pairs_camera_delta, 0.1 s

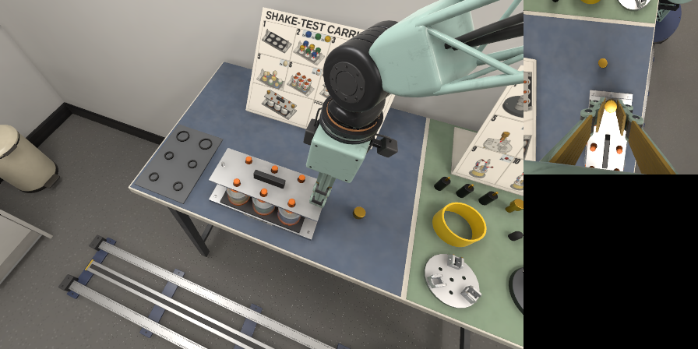R 136 40 633, 1 51 86, -42 78 -46, 28. Base. Camera 680, 0 -52 -86

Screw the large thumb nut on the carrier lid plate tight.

rotation rx=+0.0 ry=+0.0 rz=-0.1 grip=+16 | base forward=+0 left=+0 turn_left=+0.0
